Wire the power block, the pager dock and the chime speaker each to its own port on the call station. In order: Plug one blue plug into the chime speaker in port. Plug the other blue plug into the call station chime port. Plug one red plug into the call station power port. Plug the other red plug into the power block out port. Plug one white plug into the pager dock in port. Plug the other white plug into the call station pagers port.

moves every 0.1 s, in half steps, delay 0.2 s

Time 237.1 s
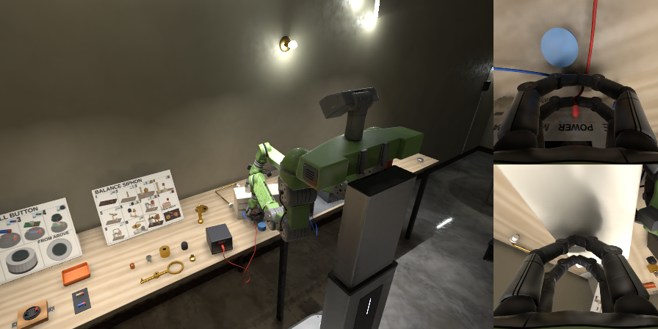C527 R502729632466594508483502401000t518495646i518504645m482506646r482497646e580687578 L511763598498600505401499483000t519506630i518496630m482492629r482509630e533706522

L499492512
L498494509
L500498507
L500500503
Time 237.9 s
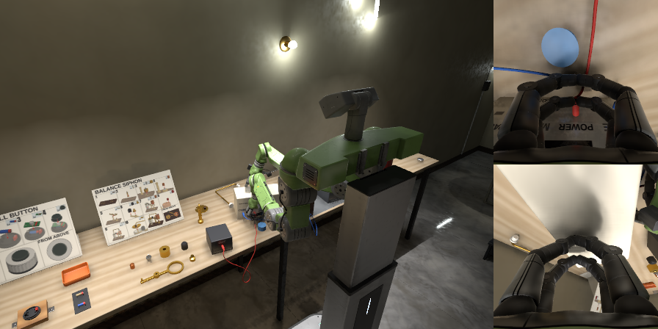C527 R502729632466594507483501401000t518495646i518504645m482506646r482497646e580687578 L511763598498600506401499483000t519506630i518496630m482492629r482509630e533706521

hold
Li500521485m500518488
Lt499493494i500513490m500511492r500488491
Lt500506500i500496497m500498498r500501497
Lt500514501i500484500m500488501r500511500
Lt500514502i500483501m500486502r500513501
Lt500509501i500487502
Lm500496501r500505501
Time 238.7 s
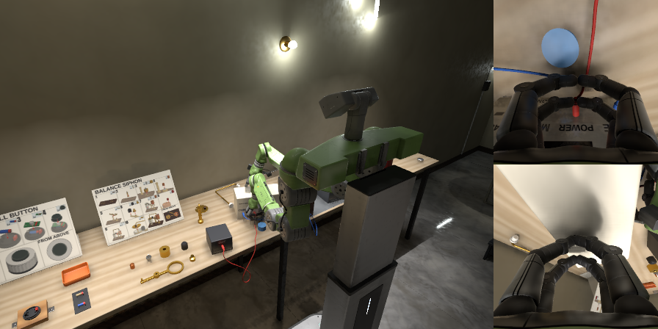C527 R502729632466594507483501401000t518495646i518504645m482506646r482497646e580687578 L512763598498600506401499483004t519512630i518492628m482489628r482511629e533706521

Lt500501499
Lt500500499
hold
R504532495
R504524495 L500494500
R504512495496502499500 L501486496
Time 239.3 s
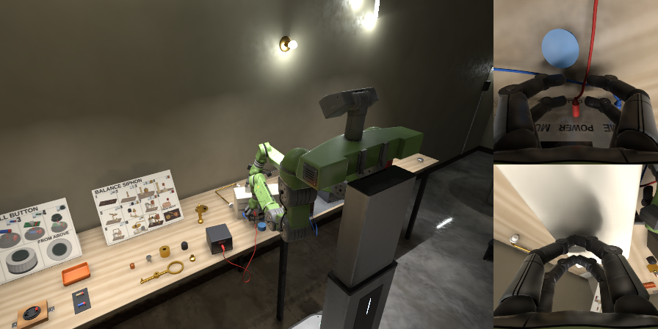C527 R502729632466594507483501401000t518495646i518504645m482506646r482497646e580687578 L512763598498600506401499483026t519521630i518479630m482479631r482521630e533706521

R514492498497506500500 L503470490
R529474502498512499500 L502452484e502494491
R558466513500528497500 L497432475504496501500
R585470524498544496500 L488420466510488503500
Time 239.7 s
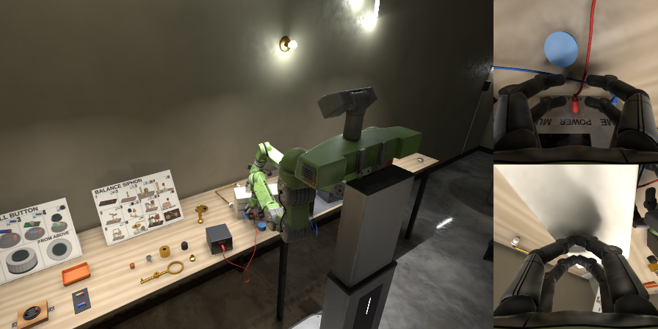C527 R505728632467594507479500402000t518495646i518504646m482506646r482497646e581688577 L511758596498600506401499483026t519521630i518479630m482479631r482521630e534705519

R604482531496554495500 L474412458519480504500
R611488539498558493500 L460410450525472507500
R613492543496560492500 L450410447528468509500
R613490546495560494500 L449412449529466512500
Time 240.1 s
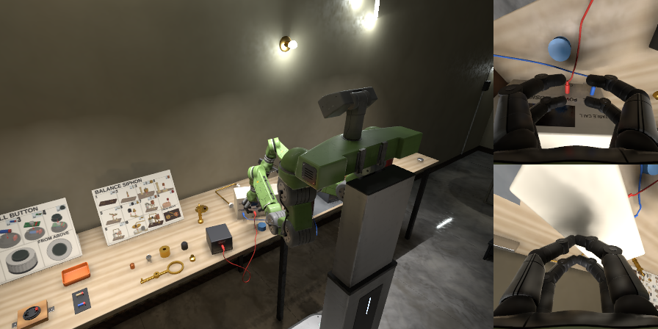C527 R522723638473595515450500413000t518495646i518504646m482506646r482497646e588690576 L507742590495598517404499473026t519521630i518479630m482479631r482521630e535704512

R616490545493562492500 L454422455526470512500
R619492545492562494500 L462436464520476510500
R619492542494562495500 L476458479512484507500
R617494538494562495500 L489478492505492504500
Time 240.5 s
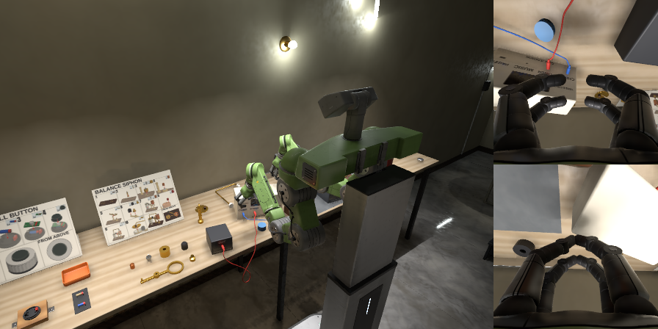C527 R546722647485597520418499443000t518495646i518504646m482506646r482497646e597692577 L497724580482592534412500452026t519521630i518479630m482479631r482521630e537704499

R616492542494562495500
R615490544492560497500
R612488544491558498500e529490537 Le499498502
R604490541493554500500
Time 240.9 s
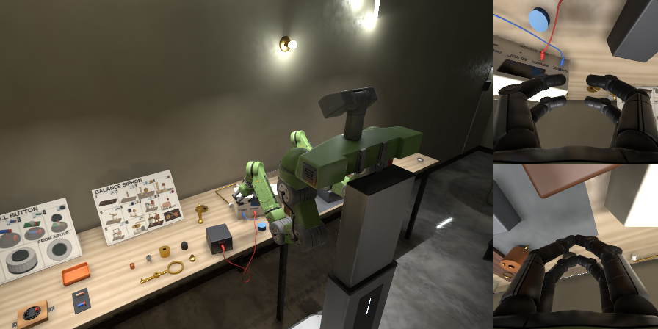C527 R574720657497598519401499489000t518495646i518504646m482506646r482497646e606691582 L494720579478591536415500448026t519521630i518479630m482479631r482521630e537703497

R580492530496542499500
R552494517497528498500 L501498498
R526498505
hold
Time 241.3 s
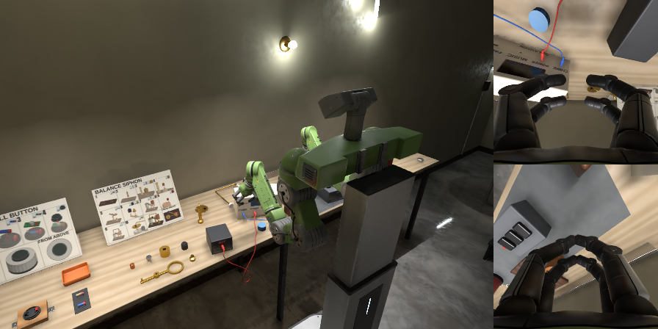C527 R590719664502599515402499519000t518495646i518504646m482506646r482497646e611689587 L495720579478591536415500448026t519521630i518479630m482479631r482521630e538703497

R500498497
hold
hold
hold
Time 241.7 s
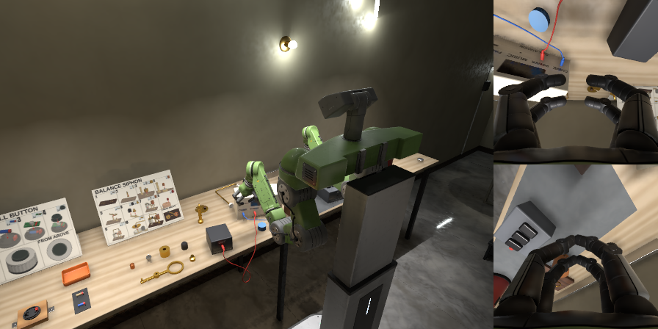C527 R592719664503599515402500522000t518495646i518504646m482506646r482497646e611689588 L494720579478591536415500448026t519521630i518479630m482479631r482521630e538703497

R500498497 L501498496
R498500496
L501498496
hold
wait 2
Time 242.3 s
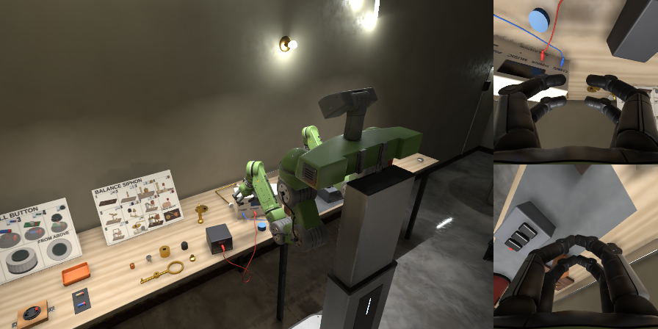C527 R592719664504599515402500522000t518495646i518504646m482506646r482497646e611689588 L495720578478591536415500448026t519521630i518479630m482479631r482521630e538703497

B501499500
B502496500
R501498498 B503491500
B505485500
B507480500
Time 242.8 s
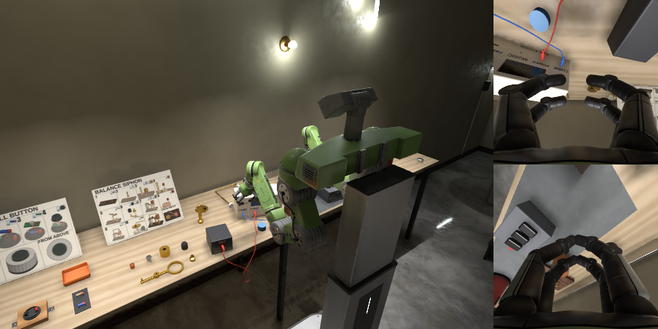C527 R592719665504599515402500522000t518495646i518504646m482506646r482497646e612689589 L495720579478591536415500448026t519521630i518479630m482479631r482521630e538703497

B509476500
B510471499
B512467499
B513463500
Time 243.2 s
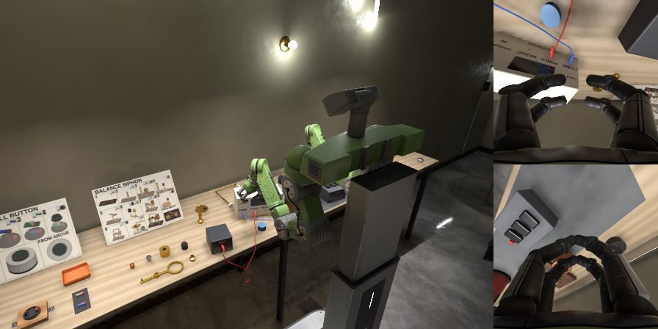C527 R598719672504599515402500522000t518495646i518504646m482506646r482497646e617689595 L501720587478591536415500448026t519521630i518479630m482479631r482521630e543703504

B515459500
L503498500 B516454500
B518450499
B519447499
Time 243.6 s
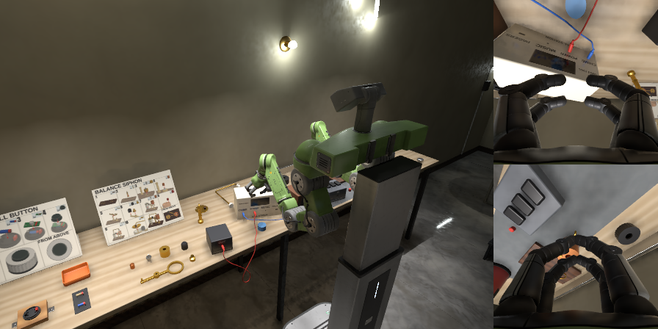C527 R611719688504599515402500522000t518495646i518504646m482506646r482497646e631689612 L514720602478591536415500448026t519521630i518479630m482479631r482521630e557703521

B520445499
B520442500
B522439500
B523436499
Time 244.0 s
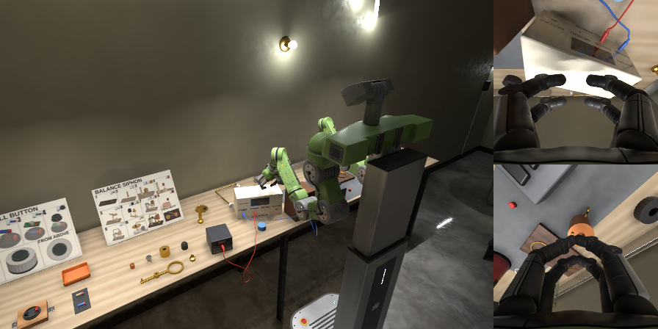C527 R625719705504599515402500522000t518495646i518504646m482506646r482497646e642689626 L528720620478591536415500448026t519521630i518479630m482479631r482521630e568703535

B523435499
B523433499
B524433499
B525432499
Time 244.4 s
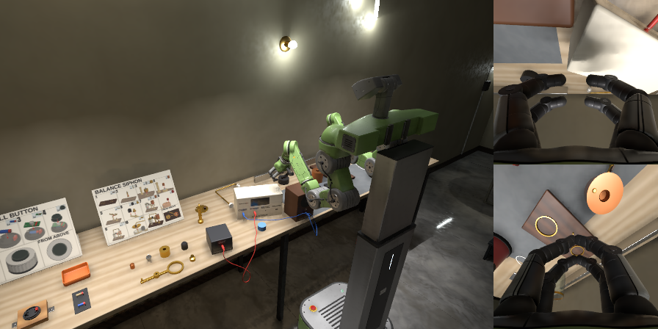C527 R644719727504599515403500522000t518495646i518504646m482506646r482497646e661689648 L546720642478591536415500448026t519521630i518479630m482479631r482521630e587703557

B525431500
B524431500
B524432499
B524432499
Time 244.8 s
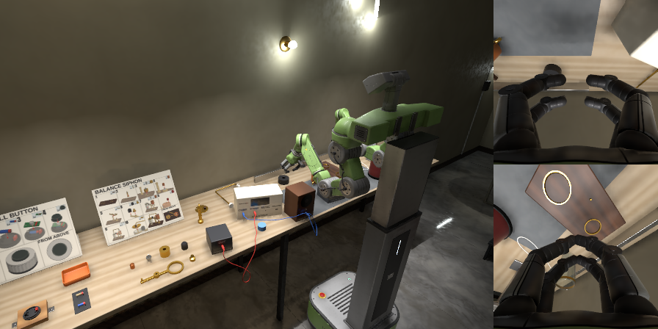C527 R664719751504599515403500522000t518495646i518504646m482506646r482497646e680689672 L566720666478591536414500448026t519521630i518479630m482479631r482521630e606703581

B524433499
B523435500
B522437499
B522438499
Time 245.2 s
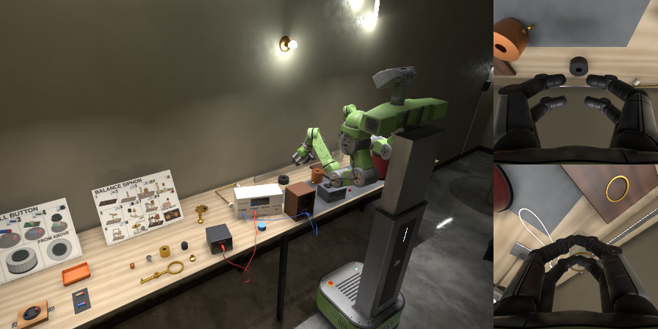C527 R684719775504599515403500523000t518495646i518504646m482506646r482497646e700689695 L586720690478591536414500448026t519521630i518479630m482479631r482521630e626703605

B521441499
B520444500
B519447500
B518450500
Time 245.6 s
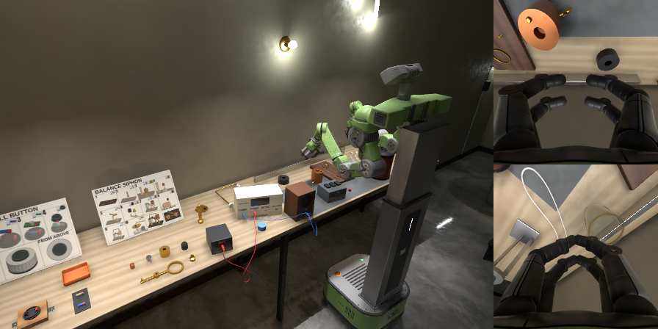C527 R702719796504599515403500523000t518495646i518504646m482506646r482497646e718689717 L604720711478591536414500449026t519521630i518479630m482479631r482521630e644703626

B516454499
B515458499
B514462500
B512466500
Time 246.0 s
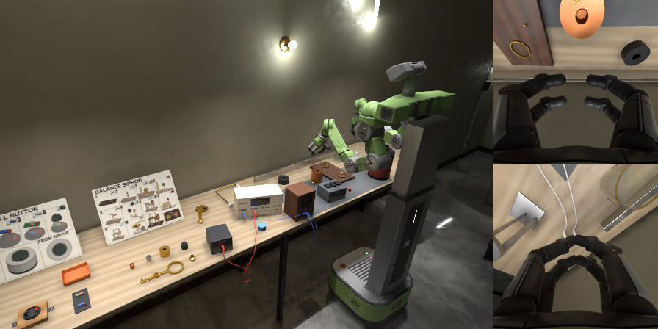C527 R716719813504599515403500523000t518495646i518504646m482506646r482497646e733689734 L618720728478591536414500449026t519521630i518479630m482479631r482521630e658703644

B510471500
B509475500
B508480500
B505485499
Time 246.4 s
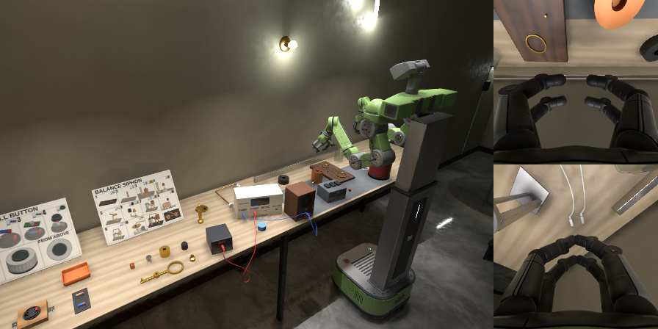C527 R726719824504599515403500523000t518495646i518504646m482506646r482497646e743689746 L628720740478591536414500449026t519521630i518479630m482479631r482521630e668703656

B503490499
B502495500
hold
hold
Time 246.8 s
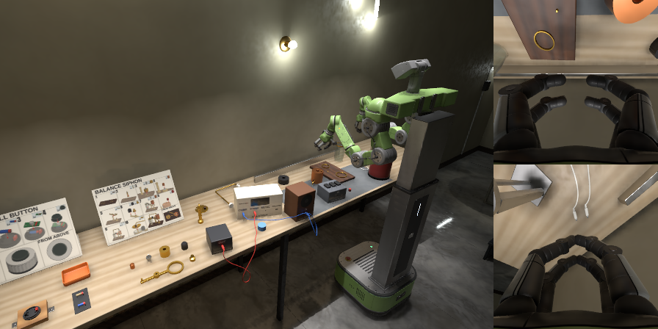C527 R730719829504599515403500523000t518495646i518504646m482506646r482497646e748689752 L632720745478591536414500449026t519521630i518479630m482479631r482521630e673703662

hold
hold
hold
hold
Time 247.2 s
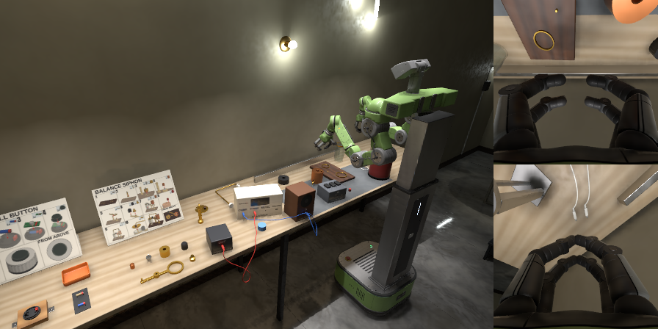C527 R729719829504599515403500523000t518495646i518504646m482506646r482497646e748689752 L631720744478591536414500449026t519521630i518479630m482479631r482521630e673703662

Lt500503503i500497503m500497503r500502503
Lt500511510i500485512m500485512r500514512
Lt500531517i500466517m500466517r500533517
Lt500540513i500457512m500458512r500542512
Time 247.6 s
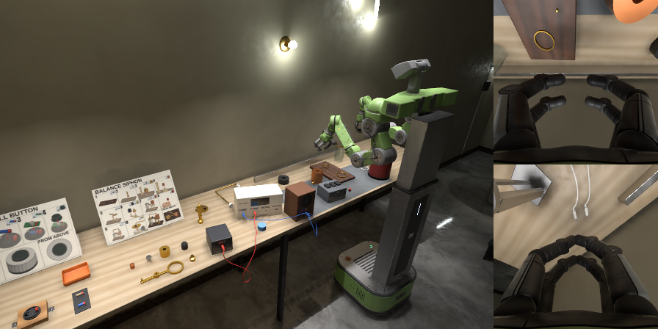C527 R730719829504599515403500523000t518495646i518504646m482506646r482497646e748689752 L631720745478591536414500449030t519523633i518477633m482477633r482523633e673703662

Lt500534505i500464503m500465503r500536503
Lt500522499m500480499
Lt500511498
hold
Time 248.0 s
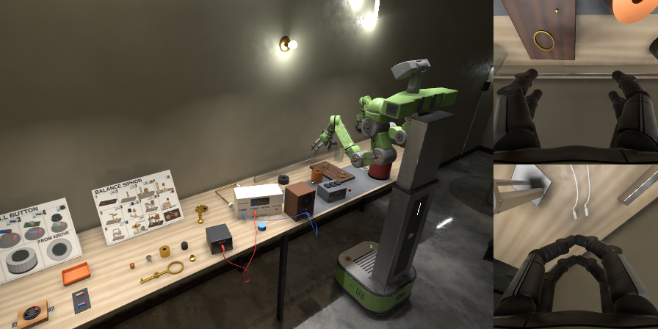C527 R730719829504599515403500523000t518495646i518504646m482506646r482497646e748689752 L631720744478591536414500449120t519566648i518431648m482432648r482569648e673703662

Lt500501500i500501500r500499500
R498506499500498500500t501518489i500473483m500475484r500525483 Lt500490500i500506500m500506500r500494500
R493520502497494500500t501500497i500495495m500495495r500504495 Lt500487500i500512500m500511500r500488500
R487546508496488502500t500486499i500519500m500517500r500480500 Lt500489500i500511500m500510500r500489500
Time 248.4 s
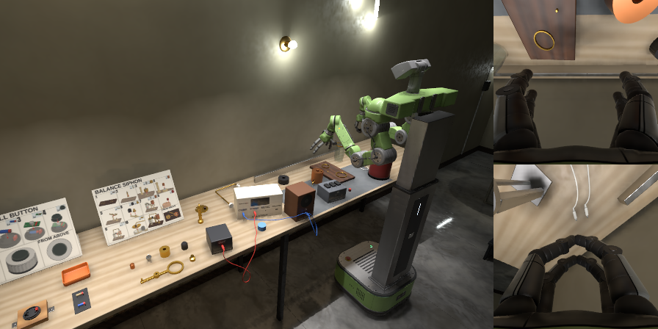C527 R730719829504599515403500523000t518495646i518504646m482506646r482497646e748689752 L631720744478591536414500449125t519571647i518429647m482428647r482570647e673703662

R480572513493482502500t500480500i500527501m500524501r500473501 Lt500493499i500511499m500510499r500489499
R475588516492478501500t500479501 Lt500495500i500511500m500510500r500489500
R472594517492478501500t500487501i500513501 Lt500495500i500512500m500510500r500488500
R475592513493480502500 Lt500495500i500512500m500511500r500488500
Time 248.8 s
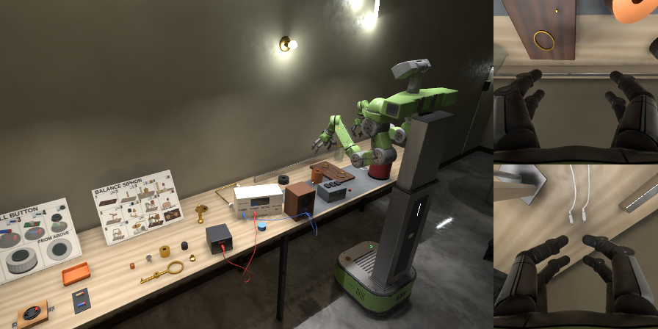C527 R726731831502599510401500513029t518478646i518523646m482523646r482477646e747692754 L631720744478591536414500449099t519558647i518443647m482441647r482557647e673703662

R480584510496484502500 Lt500493500i500512500m500510500r500488500
R488564503499492502500 Lt500492500i500512500m500510500r500488500
R496544499 Lt500491500i500512500m500511500r500488500
R500522497 Lt500491500i500512500m500511500r500488500
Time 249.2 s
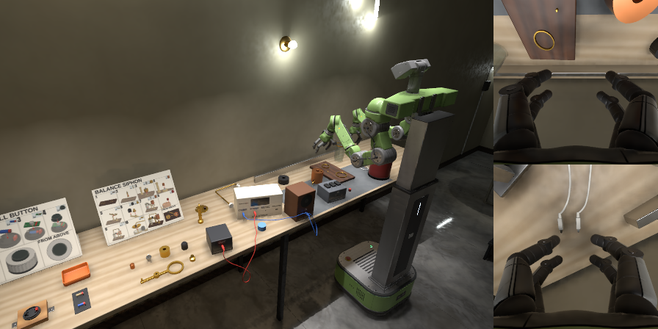C527 R721751834500600504400500500045t518469646i518530646m482531646r482469646e745697758 L631720745478591536414500449074t519549647i518459647m482455647r482540647e673703662

R500508497 Lt500491500i500512500m500512500r500488500
R500500497502498501500 Lt500491500i500505500m500512500r500495500
Lt500488500i500505500m500506500r500495500
R501498498 Lt500488500m500506499
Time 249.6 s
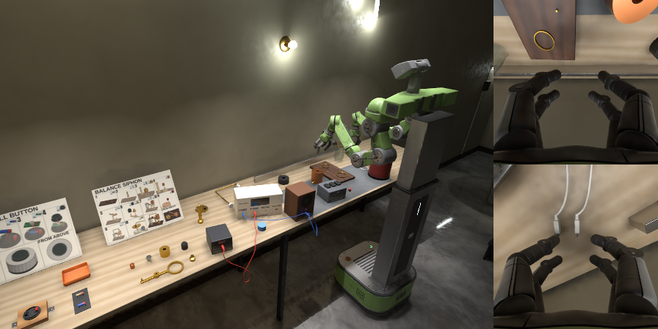C527 R721754834500600505400500500045t518469646i518530646m482531646r482469646e745698758 L631720744478591536414500449051t519539647i518472647m482467647r482528647e673703662

Lt500497499i500507498m500508498r500493498
Lt500499500i500501500m500501500r500499500
R500512497t500506500i500495500m500494500r500505500 Lt500497500i500503500m500502500r500498500
R497534500t500510500m500490500 Lt500489498i500511497m500511497r500489497
